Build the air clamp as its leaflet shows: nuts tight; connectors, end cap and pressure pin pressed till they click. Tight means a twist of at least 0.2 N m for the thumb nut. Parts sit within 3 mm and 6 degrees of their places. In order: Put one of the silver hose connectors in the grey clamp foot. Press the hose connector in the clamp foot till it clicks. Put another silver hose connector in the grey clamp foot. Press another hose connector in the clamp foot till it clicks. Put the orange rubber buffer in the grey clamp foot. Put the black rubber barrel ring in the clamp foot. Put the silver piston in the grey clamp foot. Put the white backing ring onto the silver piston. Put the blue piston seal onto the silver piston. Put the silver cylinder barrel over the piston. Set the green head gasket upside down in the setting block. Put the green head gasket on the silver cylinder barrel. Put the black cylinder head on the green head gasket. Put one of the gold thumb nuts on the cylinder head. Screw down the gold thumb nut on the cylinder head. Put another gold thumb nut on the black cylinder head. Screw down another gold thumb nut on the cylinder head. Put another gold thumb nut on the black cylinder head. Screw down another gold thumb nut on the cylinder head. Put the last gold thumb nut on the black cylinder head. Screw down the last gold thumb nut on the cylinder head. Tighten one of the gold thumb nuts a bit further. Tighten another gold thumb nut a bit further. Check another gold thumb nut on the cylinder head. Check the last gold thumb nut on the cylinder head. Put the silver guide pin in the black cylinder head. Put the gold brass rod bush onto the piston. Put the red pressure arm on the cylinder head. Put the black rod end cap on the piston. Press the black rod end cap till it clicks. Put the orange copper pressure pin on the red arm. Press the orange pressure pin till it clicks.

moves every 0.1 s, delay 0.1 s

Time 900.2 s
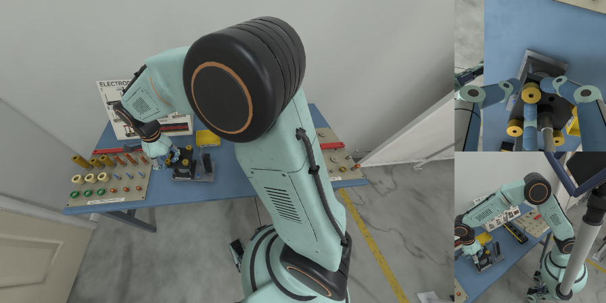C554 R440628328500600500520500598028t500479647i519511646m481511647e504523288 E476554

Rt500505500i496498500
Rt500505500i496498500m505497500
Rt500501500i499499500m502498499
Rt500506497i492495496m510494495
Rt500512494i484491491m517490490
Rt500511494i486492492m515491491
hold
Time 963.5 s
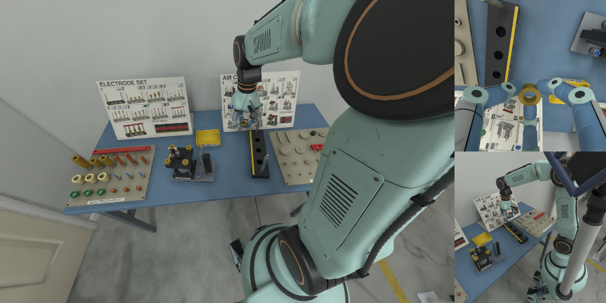C554 R510605356501600500405501530021t500481646i515509646m483510646e536510280 E476554

R455500486499495501500
R454500488500495501500
R455500488500494501500i484490491m516492492
R457501487500494501500
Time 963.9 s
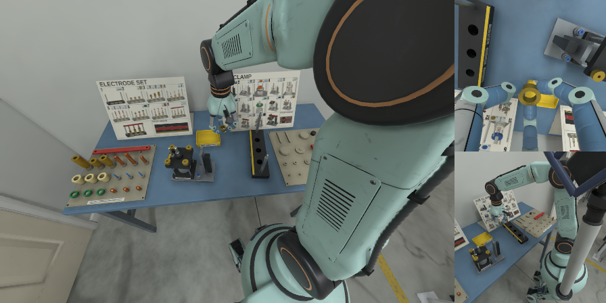C554 R492605351501600500403501523021t500481646i515509646m483510646e533510281 E476554

R455501487500495501500t500511495i487491492m513493493
R454499488500495501500t500512494i485490491m515492492
R457499488499495501500t500511495i486492492m513493493
R463499489499495501500t500513495i484491492m514491493
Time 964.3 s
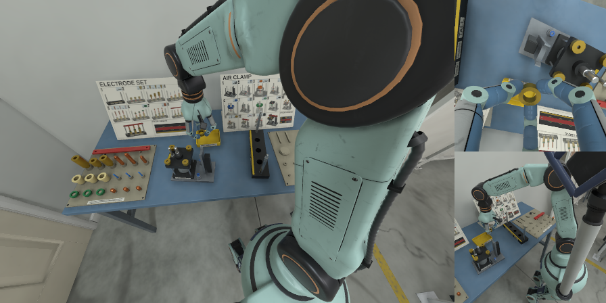C554 R472605345501600500401501514021t500481646i516508646m483510646e526513283 E476554

R467499491500495501500t500513494i483491491m515491492
R469499491500496500500t500511496i485492493m512492494
R472499491500496500500t500509496i488493494m510493495
R475500492500497501500
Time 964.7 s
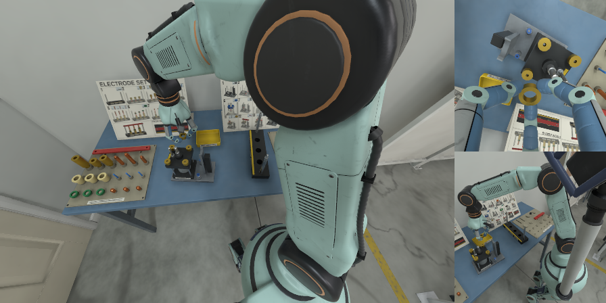C554 R457604340501600500400501508021t500481646i516508647m483510646e519515285 E476554

R483504494500498501500
R491508497
R496511500
R498513500
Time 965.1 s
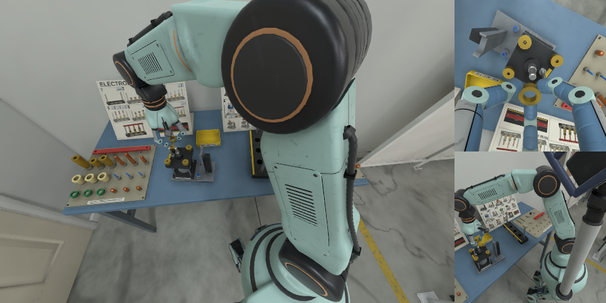C554 R449606338501600500400501504022t500481647i516508647m483510646e514518287 E476554

R499510500
R500507500
hold
hold
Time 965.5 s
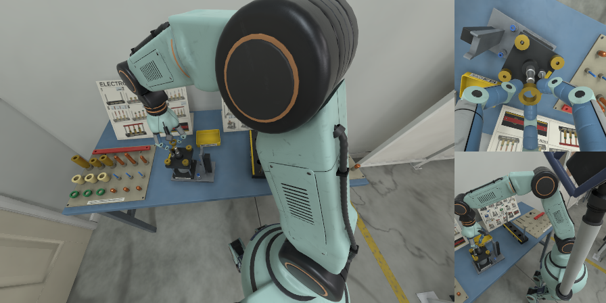C554 R449610338500600500400500504022t500481647i516508647m483510646e513518287 E476554

R500500500
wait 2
R500501498499500500500
R500503497499500499500
R501504497498499499500
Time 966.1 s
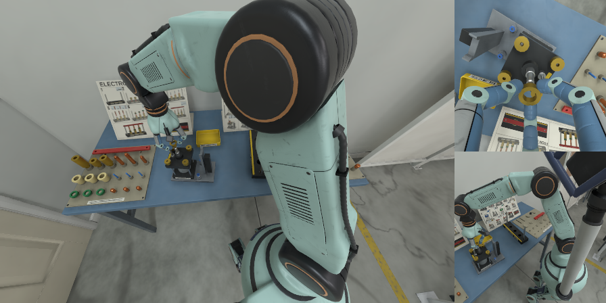C554 R449611337501600499400501504022t500481647i516508647m483510646e513519287 E476554

R500505497498500499500i487494494m509493495
R500505498
R500504499
R500504500
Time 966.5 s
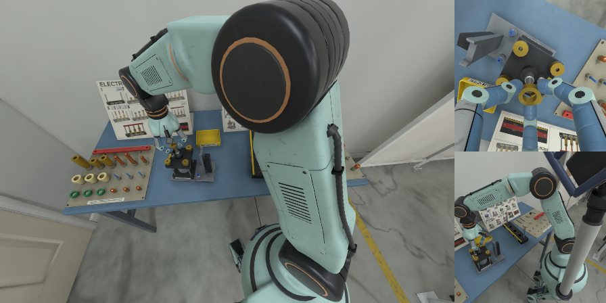C554 R449613336502600497400502504022t500481647i515509647m482510646e512519288 E476554

R501505500
R501507501
R500508501
R500508500
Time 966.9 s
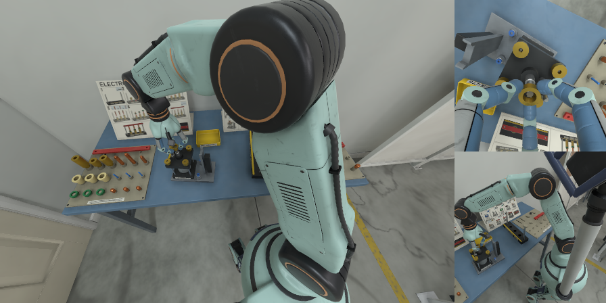C554 R449616336502600497400502504022t500481647i515509647m482510646e512520288 E476554

R500508500
R500508500
R500507500
R500506500i489492494m511494495
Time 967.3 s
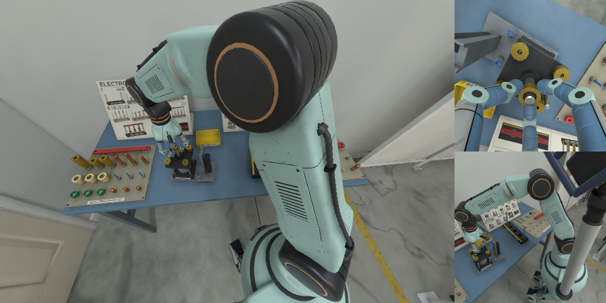C554 R449620336502600497400502504022t500481647i515509647m482510646e510521289 E476554

R500504500
hold
hold
R500501500
R500502500
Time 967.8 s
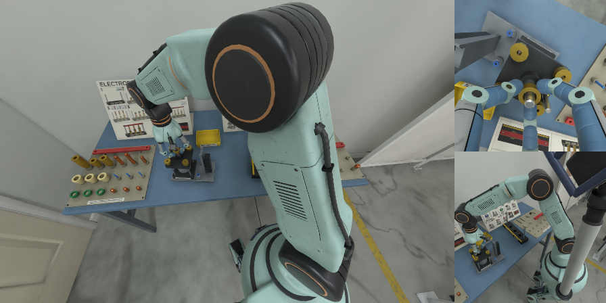C554 R449621336502600497400502504022t500481647i516508647m482510646e510521290 E476554

R501503500
R501503500
R500503500
R499503500
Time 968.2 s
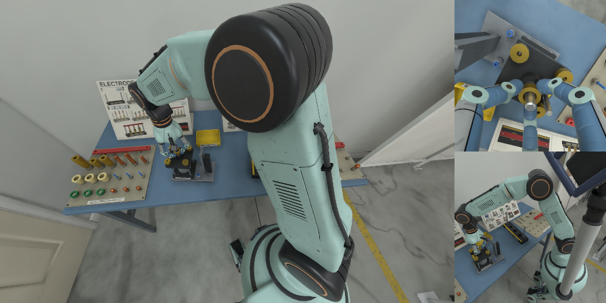C554 R449622336502600497400502504022t500481647i516508647m482510646e510521290 E476554

hold
hold
hold
R500502500
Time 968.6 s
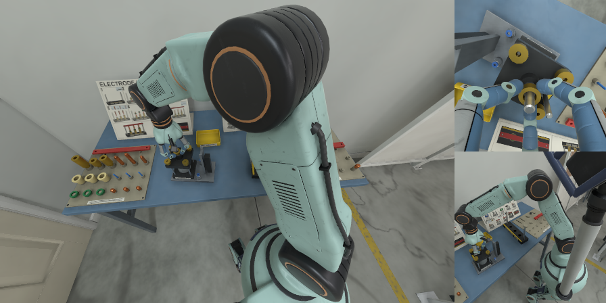C554 R449623336502600497400502504022t500481647i516508647m482510646e510521290 E476554

R500505500
R500506500
R500506501
R500505501
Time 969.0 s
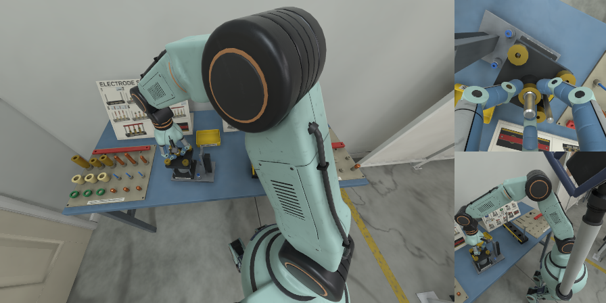C554 R449625336502600497400502504022t500481647i516508647m482510646e509522291 E476554

R500504500
R500503499
R500502499
Rt500506498i490496496m509495497
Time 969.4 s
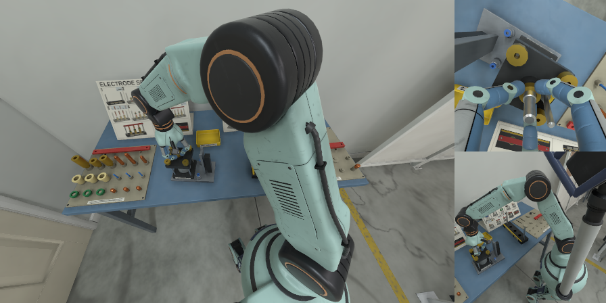C554 R449626336501600497400502504018t500484645i514506646m483510646e509522291 E476554

Rt500506497i490496495m509495496
R500503500t500507497m509495496
hold
Rt500509497i489494495m510494495
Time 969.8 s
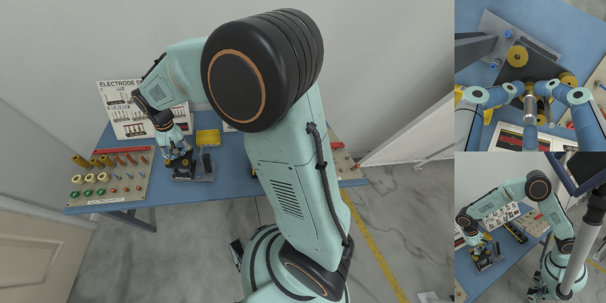C554 R449626336502600497400502504016t500484645i513507645m485509645e509522291 E476554

Rt500507497i490495495m509495496
Rt500509496i489494494m511493495
Rt500510496i487493493m512492494
Rt500509496i488494494m510493495
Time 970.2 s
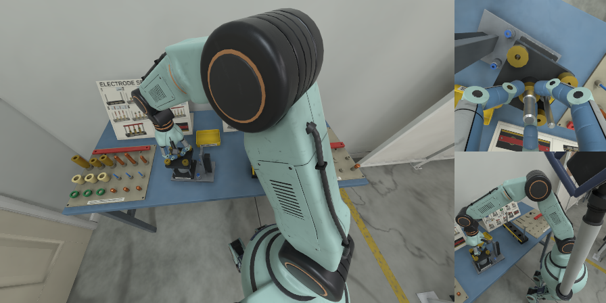C554 R449626336502600497400502504016t500484645i512507645m485509645e509522291 E476554

Rt500509496i488494493m512493494
Rt500508496i489494494m510494495
Rt500510496i488493494m512493495
Rt500509497i489494495m510494496
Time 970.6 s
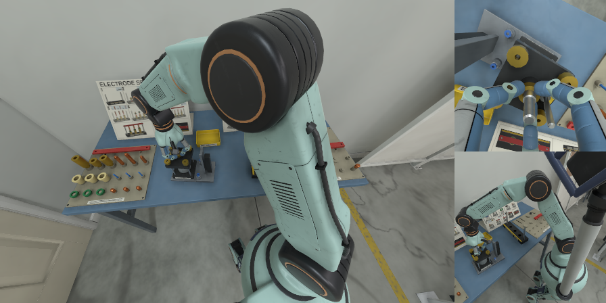C554 R449626336502600498400502504016t500484645i512507645m485509645e509522291 E476554

Rt500509496m510493495
R499502501t500504498i497499498m505497498
R499501501t500499500i503502500m499500500
R500499501t500494501i506504501m495503501
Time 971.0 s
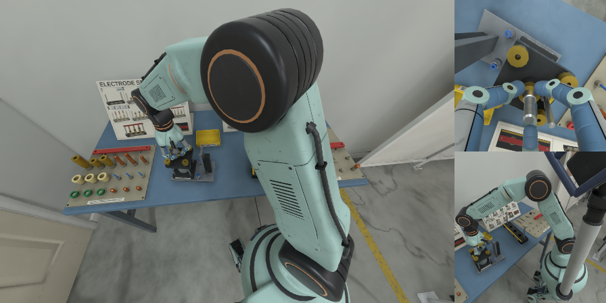C554 R449626337502600497400502504017t500483645i513507645m485509645e508522291 E476554

R500498500t500491501i508505501m492505501
Ri507504501m492504501
Rm497501500
Rm499500500
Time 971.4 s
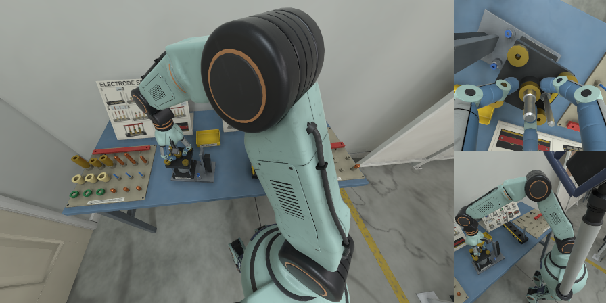C554 R449625336502600497400502504035t500475646i521512646m477514646e509522291 E476554

Rt500499500i501501500
Rt500498500i502501500m499500501
R500496501t500489500i510506500m491505501
R500490501
R500483499
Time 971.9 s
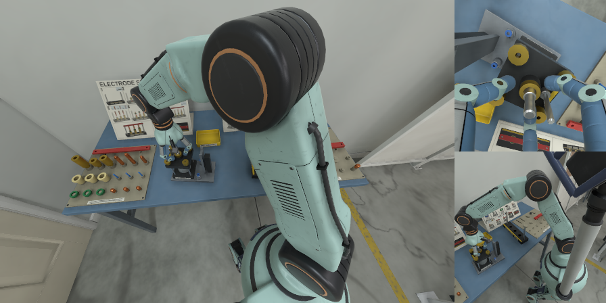C554 R449624337502600497400502504047t500468647i527516647m473516647e509522291 E476554

R501476498
R503470499
R506467501
R517473506500504500500
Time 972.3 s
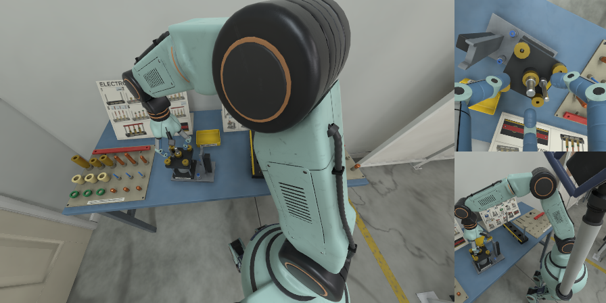C554 R451611336501600497400502504058t500463646i532519647m468518647e514518287 E476554

R533485512500510500500
R543494516500514500500
R546497517501514500500
R547500517501514499500
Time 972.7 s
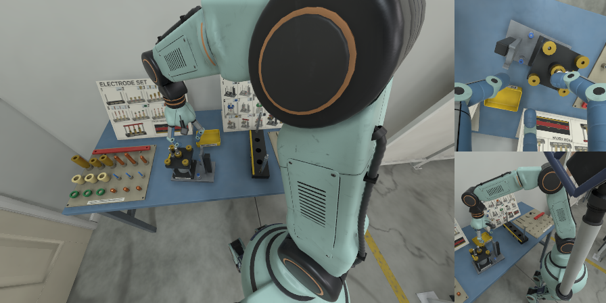C554 R465606342500600498402501520058t500463646i532519647m468518647e521515285 E476554

R548502516500515499500
R548502516500514499500
R549502516501514499500
R548501516501514499500
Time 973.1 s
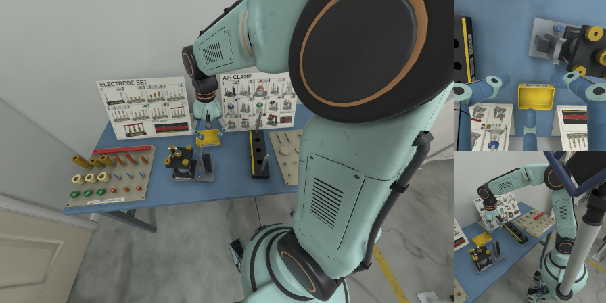C554 R486607349500600498408501540058t500463646i532519647m468518647e529512283 E476554

R547501517501514500500
R547501518501514500500
R548502516501514499500
R548503514501514499500
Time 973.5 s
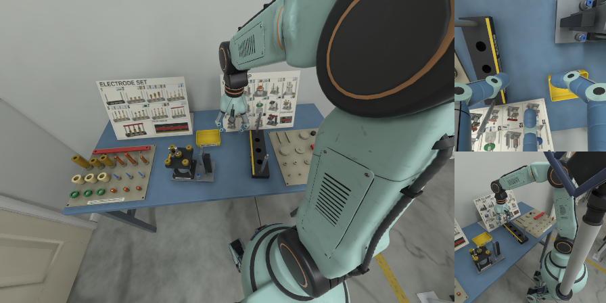C554 R507608357499600499419500559058t500463646i532519647m468518647e535511282 E476554

R548503512501515499500
R547506510500514499500
R547511507500514499500
R547514506500514499500
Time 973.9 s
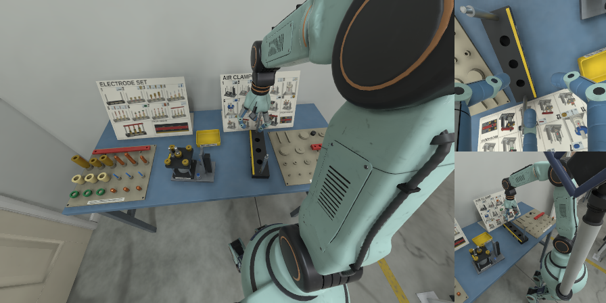C554 R528610362499600499434500575058t500463646i532519647m468518647e539510284 E476554

R549514505500514499500
R549512505500514499500
R548510505500514499500
R547509506501514499500
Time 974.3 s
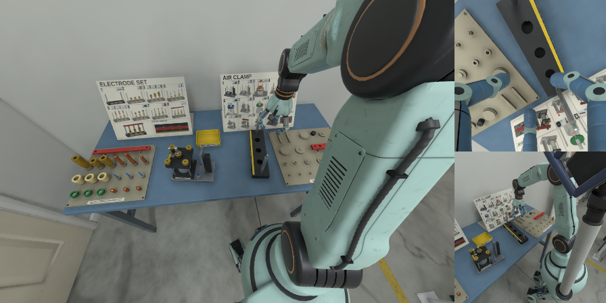C554 R549616364499600499452500588058t500463646i532519647m468518647e543512287 E476554

R547509505501514499500
R548511505500514499500
R549512506500514499500
R549514507500514499500
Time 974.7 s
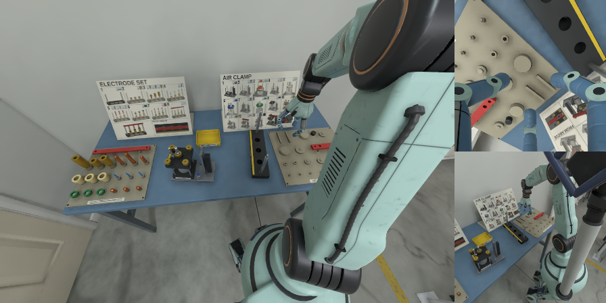C554 R571620367499600500472500596058t500463646i532519647m468518647e549514293 E476554

R547514507500514499500
R546515507500510499500
R547517507500505499500
R548519506
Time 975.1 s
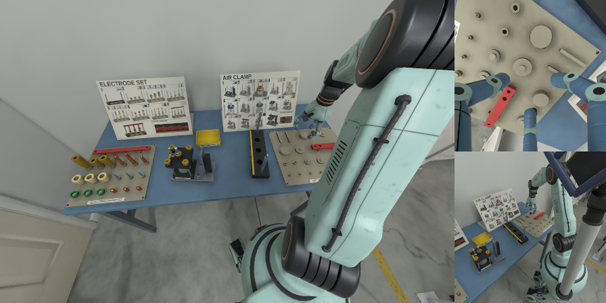C554 R592626370499600499488500599058t500463646i532519647m468518647e558519301 E476554

R549519505
R548517504
R547515503
R543514504
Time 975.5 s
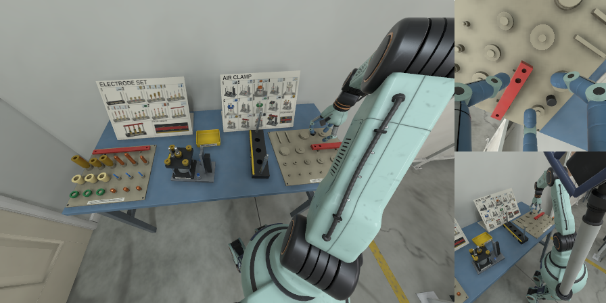C554 R613634372499600499489501599058t500463646i532519647m468518647e570527309 E476554

R539514505
R529516504
R519519502
R510520501
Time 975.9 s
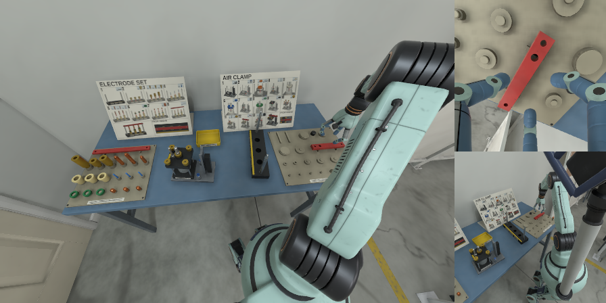C554 R628641373499600499489501599058t500463646i532519647m468518647e580535314 E476554

R503520501
R500518501
R499514500
R499508500
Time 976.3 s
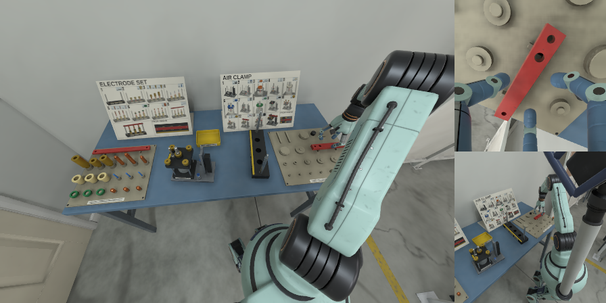C554 R630650374500600499489501599058t500463646i532519647m468518647e583540317 E476554

hold
R500500500
hold
Rt500499500i501500500m499501500
R500501500t500497500i502501500m498502500
R501503499
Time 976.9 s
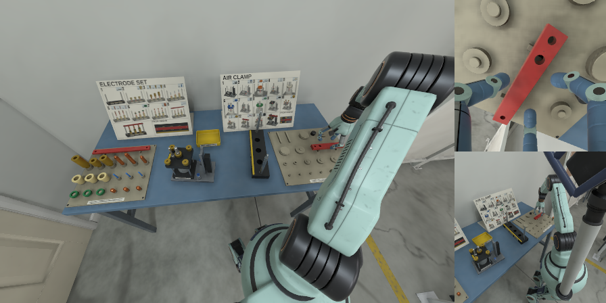C554 R630651374500600500489500599059t500463646i532519647m468519647e584541317 E476554

R501506499501500500500i502501500
R501508499
R501509499
R500510500
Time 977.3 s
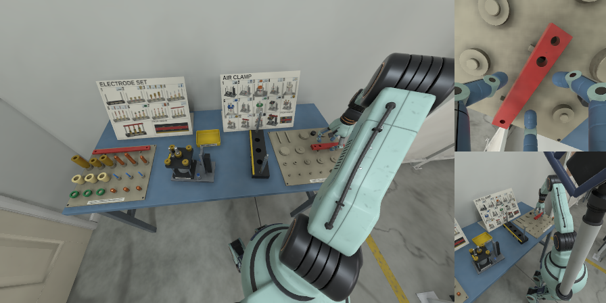C554 R630653373500600500489500599063t500460646i534520647m466520647e584541318 E476554

R500509501
R500507500
R500504500
hold
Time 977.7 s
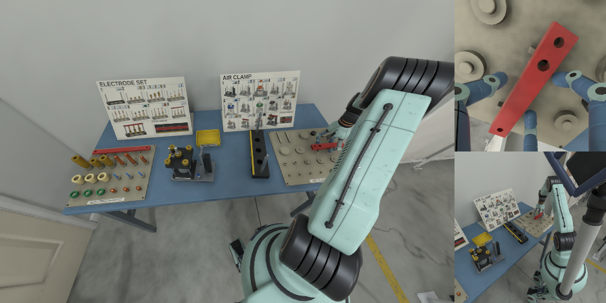C554 R630657373500600500489500599063t500460646i534520647m466520647e585543319 E476554

hold
Rt500501500i499500500m501499500
Rt500505500i496498500m505497500
hold
Rt500505500i496497500m505497500
Rt500505500i496497500m505497500
